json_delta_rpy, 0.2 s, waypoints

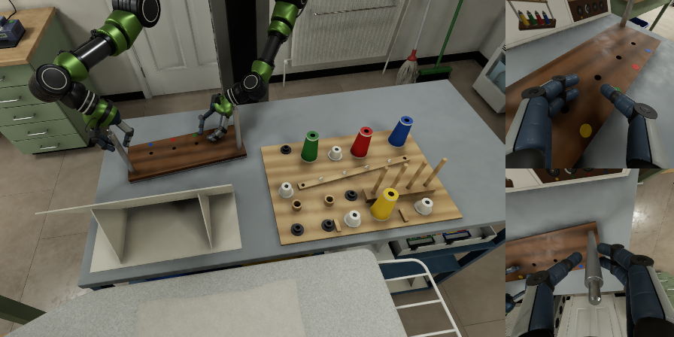R 541 -491 166, 0 0 -100, -8 -100 0, 22, tips 0 -20 145, 12 19 147, -12 19 147. L 447 -237 44, 56 -66 -50, -76 -65 0, 31, tips 0 24 145, 12 -23 147, -12 -23 147. Base. Camera 1207 -209 813, -59 10 -80, 21 98 -4

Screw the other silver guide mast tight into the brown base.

{"right": {"position": {"x": 0.5, "y": -0.3, "z": -0.5}, "rotation": {"roll": 0.0, "pitch": 0.0, "yaw": -0.1}, "grip": 0.10, "thumb": {"thumb_x": 0.0, "thumb_y": 5.0, "thumb_z": 0.0}, "index": {"index_x": 0.0, "index_y": -5.0, "index_z": 0.0}, "middle": {"middle_x": 0.0, "middle_y": -5.0, "middle_z": 0.0}}, "left": {"position": {"x": -0.4, "y": 1.1, "z": -3.9}, "rotation": {"roll": 0.0, "pitch": 0.6, "yaw": 0.0}, "grip": 0.27, "thumb": {"thumb_x": 0.0, "thumb_y": 0.2, "thumb_z": -0.1}, "index": {"index_x": 0.0, "index_y": 0.1, "index_z": 0.1}, "middle": {"middle_x": 0.0, "middle_y": -6.3, "middle_z": 1.9}}, "base": {"forward": -0.1, "left": -0.1, "turn_left": 0.0}}
